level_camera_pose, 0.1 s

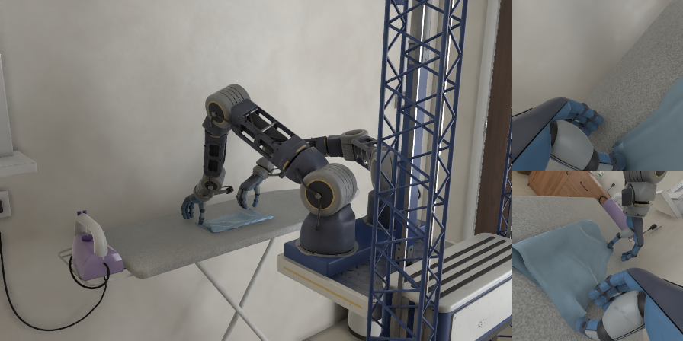R -27 593 1761, -3 100 -5, -84 -6 -54, 27, tips 12 20 104, 18 59 105, 4 59 105, -11 60 103. L -217 601 1641, -7 99 7, 68 10 -73, 46, tips 13 -10 105, 17 -69 106, 3 -69 105, -10 -69 102. Camera 1498, 0 25 97, 100 0 0
R493648690497600495416494446027t500500500i500500500m500500500r500500500 L446650660493599507568510427046t500500500i500500500m500500500r500500500

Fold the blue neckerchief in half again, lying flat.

R493651690498600493416495445027 L446651660493599507568510427049t501503499
